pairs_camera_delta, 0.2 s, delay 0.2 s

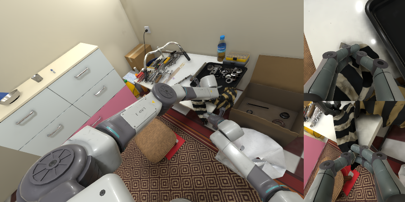R 364 90 770, 1 -20 98, 97 24 4, 0, tips 0 -3 145, 12 1 147, -12 4 145. L 330 -57 913, 1 21 98, 94 -33 7, 0, tips 0 1 144, 12 3 144, -12 -3 148. Camera 1123, -36 -60 -71

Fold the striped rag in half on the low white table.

R: position x=-1 y=-1 z=+1 rotation rx=+0.4 ry=-0.1 rz=-0.1 grip=+19 thumb thumb_x=+0 thumb_y=-18 thumb_z=+1 index index_x=+0 index_y=+19 index_z=+0 middle middle_x=+0 middle_y=+16 middle_z=+2 | L: position x=+1 y=+0 z=-1 rotation rx=+0.1 ry=+1.1 rz=-0.3 grip=+20 thumb thumb_x=+0 thumb_y=+21 thumb_z=+2 index index_x=+0 index_y=-22 index_z=+2 middle middle_x=+0 middle_y=-17 middle_z=-1
